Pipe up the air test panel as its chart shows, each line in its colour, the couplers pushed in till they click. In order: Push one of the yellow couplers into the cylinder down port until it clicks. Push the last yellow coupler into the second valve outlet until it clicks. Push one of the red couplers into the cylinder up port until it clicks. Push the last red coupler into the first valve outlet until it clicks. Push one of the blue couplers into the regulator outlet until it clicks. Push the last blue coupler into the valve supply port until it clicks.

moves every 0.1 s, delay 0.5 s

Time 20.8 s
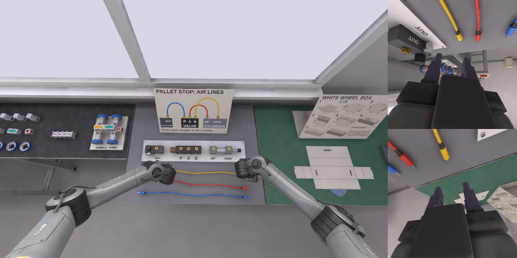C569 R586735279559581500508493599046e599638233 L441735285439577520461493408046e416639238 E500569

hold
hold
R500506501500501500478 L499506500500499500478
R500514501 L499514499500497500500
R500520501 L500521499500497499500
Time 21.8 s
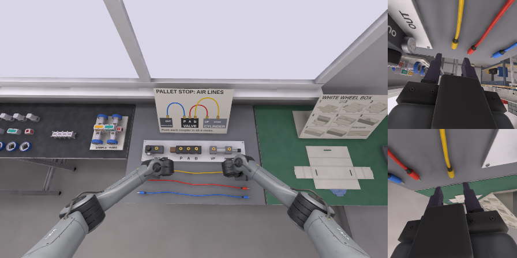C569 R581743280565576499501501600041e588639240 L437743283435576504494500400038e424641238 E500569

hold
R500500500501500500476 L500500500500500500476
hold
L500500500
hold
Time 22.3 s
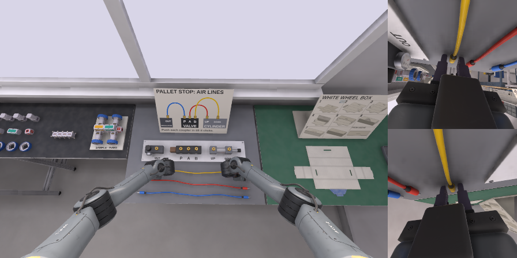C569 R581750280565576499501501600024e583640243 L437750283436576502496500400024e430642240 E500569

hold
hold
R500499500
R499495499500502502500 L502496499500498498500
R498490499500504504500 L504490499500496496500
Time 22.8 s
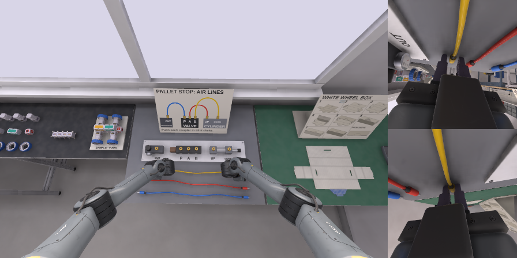C569 R581750280564576500501500600013e584640243 L437750283436576502496500400022e430642240 E500569

R496482499500506507500 L508482499500494493500
R494476499501508510500 L513476499501492490500
R494475500503510512500 L517475499503490488500
R493477500504510513500 L521477498504489487500
R491481500505510514500 L523480499504490486500
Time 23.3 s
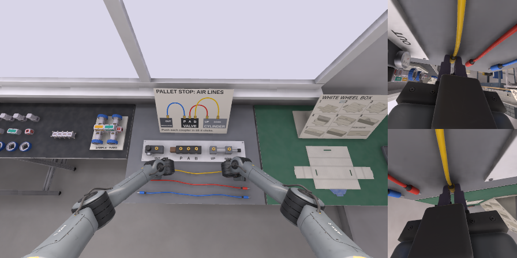C569 R581749280563578498503500600013e585639242 L437749283437578501498500400013e429642239 E500569

R491484501506510514500 L525483499505490485500
R490484501506510514500 L526485499506490485500
R490484501506510514500 L526485499506490486500
R490485501506510514500e512497482 L526484500505490486500
R490484501506509514500 L526484500505490485500
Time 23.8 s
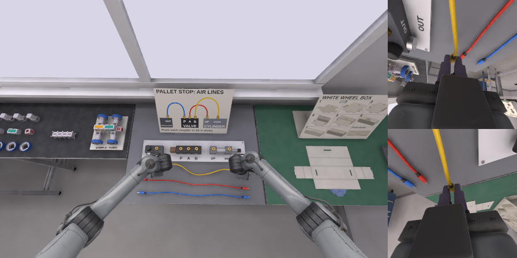C569 R577736280542591494521497598013e598640229 L447736282458591496517503402013e420645225 E500569

R490483502506509515500 L527484500506490485500
R490484501506510515500 L525484499506490486500
R491484501506510514500 L525483500506491486500
R490483502506509514500 L526483501506491486500
R490484503506509515500 L525484501506490486500
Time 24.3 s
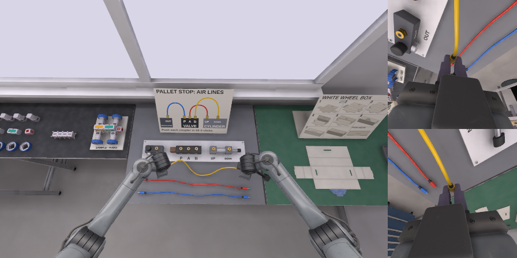C569 R572728280518598499538494592013e603640220 L460728282482598500535506407013e423647214 E500569

R490485504507510515500 L525485502506490485500
R490488506508510513500 L525488505507491486500
R491491509510509512500 L525491508509491487500
R491495513511508512500 L525495512511491488500
R492498514512509511500 L524498513512491489500
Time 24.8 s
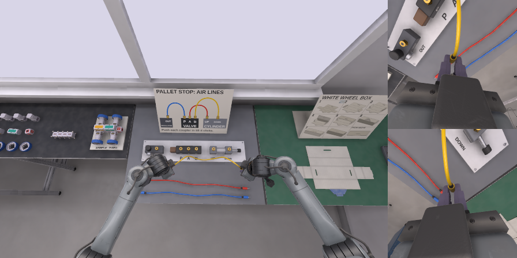C569 R566718281489599511557497582013e610638207 L475718282511599511555504417013e432648198 E500569

R492499515513509510500 L523499514512491489500
R492500514513509510500 L524500514512491489500
R492499515513509510500 L524499515513491490500
R493499516513509510500 L523499515513491490500
R493501516512509510500 L522501516512491490500
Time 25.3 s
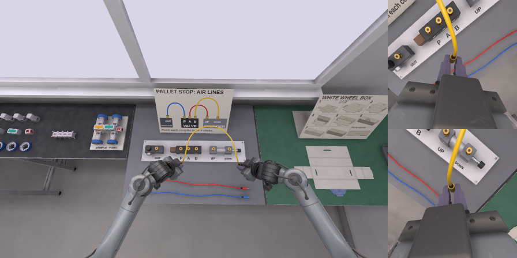C569 R561714287470590532571499570013e611636195 L489714288530590532569502428013e431648192 E500569

R494504518511509509500 L521504518510491491500
R496510524508510506500 L516510524508490493500
R497517529505510504500 L511517529506490496500
R498524530503508502500 L507523529503491498500
R500527526501506501500 L504527526501493499500
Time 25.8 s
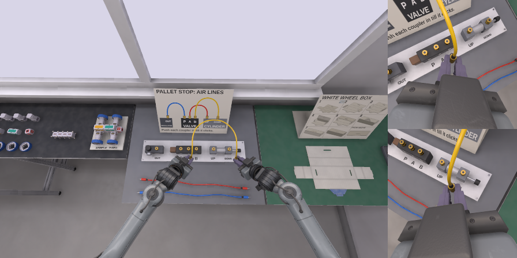C569 R557713295462573557582499557013e604638186 L502713296539573556581502442013e435648191 E500569

R500522517500504500500 L501523517
R500515508 L499515508
R500509501 L499508501
hold
hold
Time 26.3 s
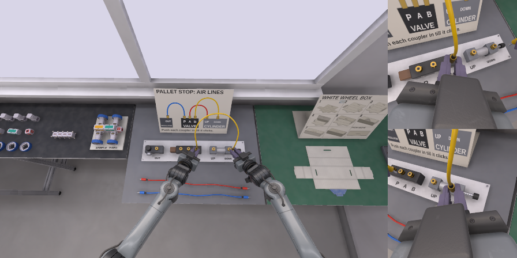C569 R555723310467564569590500543013e592645195 L508723310534564569590500456013e448649202 E500569

hold
L500500500
R500502501 L500502501
R500506503 L500506501
R499508504 L499508501
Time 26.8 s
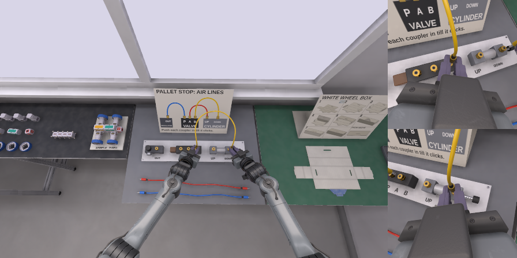C569 R555728312468564569591500542013e590646198 L507728312533564569590500457013e450649205 E500569

R499508502 L499509500
R500508500 L500508500
R501508500 L500507500
R500506500 L500506500
hold
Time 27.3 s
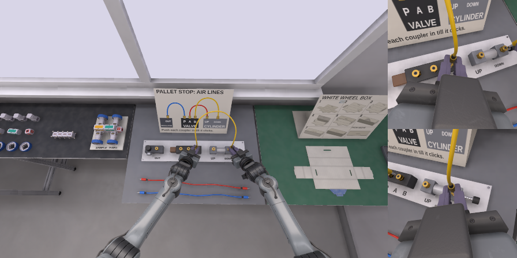C569 R555730313468564569591500542013e589646200 L507730313533564569590500457013e450649207 E500569

hold
R500502499 L500502500
R500505499 L500505499
R500508498 L500508499
R500509497 L499510498
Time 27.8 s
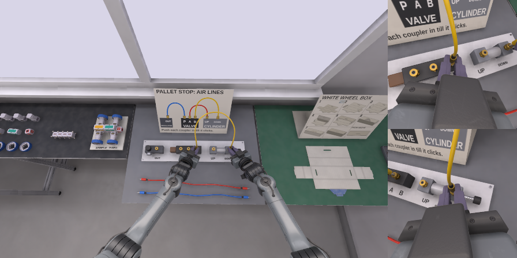C569 R555733313468564570591500542013e588646202 L507733313533564569590500457013e451649208 E500569

R501509496 L499509497
R501511496 L498511496
R501512496 L498513496
R501511496 L498512496
L498509496
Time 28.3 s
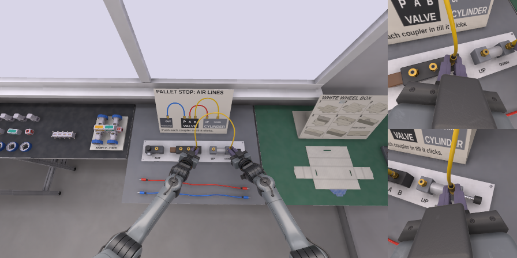C569 R555735313468563570591500542013e588647203 L507734313534563570590500457013e451649209 E500569

R500504497 L499504498
R500499499 L500499499
R499498499 L500498499
L500498500
hold
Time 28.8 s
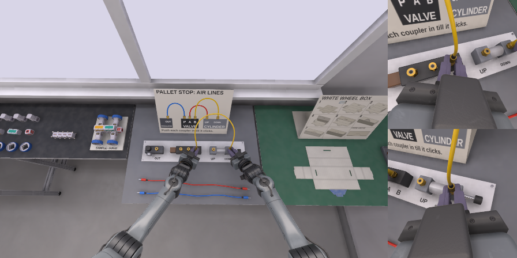C569 R555736313467562571591500542013e587647203 L507736313534562571590500457013e451649210 E500569

R500498499
R500500500500500500500 L500500500
hold
hold
hold
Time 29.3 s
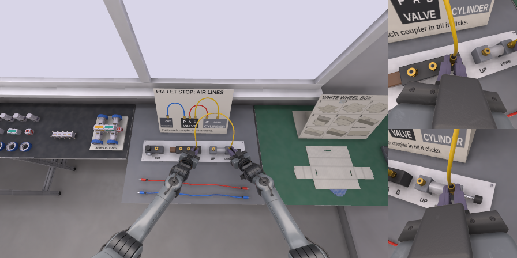C569 R555736313468564570591500542013e587647203 L507736313533564569590500457013e452649210 E500569

R500500500500500500511 L500500500500500500511
hold
hold
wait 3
R500500499 L500500499
R501496496 L498497496
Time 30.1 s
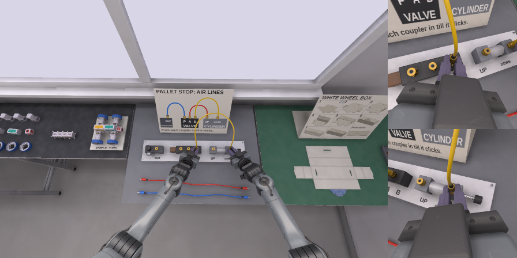C569 R555736313468564570591500542023e587647203 L507736313533564569590500457013e452649210 E500569

R503492492 L495493492
R505490487498498498500 L487491486498502502500
R507490483495496496500 L476490481495505504500
R507493482493494493500 L466492480493508506500
R506497483491493491500 L459496480491511507500
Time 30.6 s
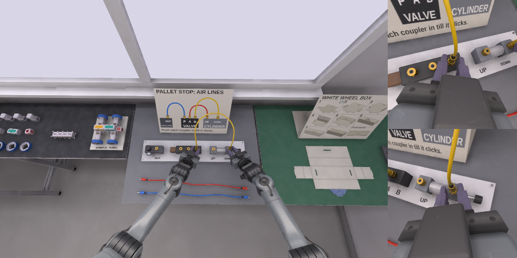C569 R555735312468564570591500542024e588647202 L507735312533564569590500457024e451649209 E500569

R505499484490492490500 L457498482490512508500
R505500485490491490513 L458498483490512509513
R506500485490491489500 L462498484490512510500
R506500486489491489500 L465499484490512511500
R506500487489491489500 L469498487490512511500
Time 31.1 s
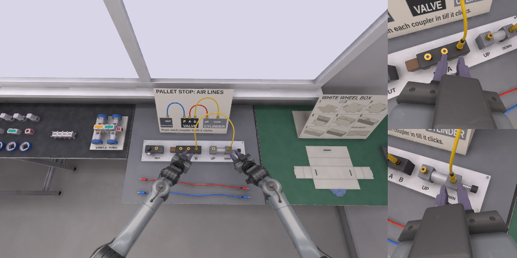C569 R559731303470574560587495549024e595644196 L493731302535574558584502447024e436649199 E500569

R506500487490491489500 L474498489490512512500
R505500487490491489500 L477499490491511512500
R505501488490491488500 L480499491491510512500
R505501489490492488500 L483499492491510513500
R505501490490492488500 L487499494492510514500
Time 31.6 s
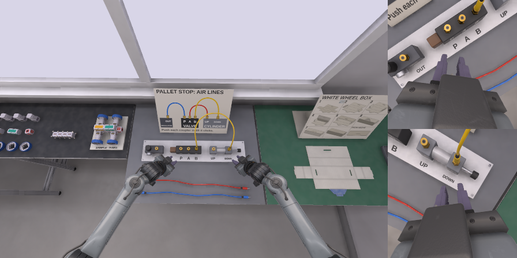C569 R562731295479589539576490564032e601641199 L473729293530589535569506428037e420646200 E500569

R506501490491491488500 L489500493492510514500
R505502489491491488500 L489500493492510514500
R505503488491492487500 L490501493492510514500
R505503488491492487500 L489502494493509514500
R505503487491492487500 L488503494493509515500
